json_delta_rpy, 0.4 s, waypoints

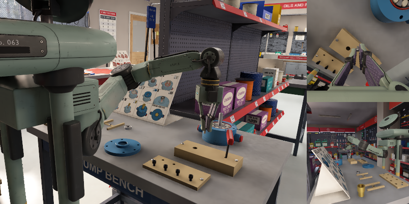R 618 -218 114, -1 0 -100, 67 -74 0, 7. Base. Camera -161 -561 399, 78 58 -24, 61 -79 3

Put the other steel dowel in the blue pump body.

{"arm": {"position": {"x": 135.3, "y": -46.3, "z": 8.0}, "rotation": {"roll": -0.1, "pitch": -0.6, "yaw": 0.0}, "grip": 0.00}}
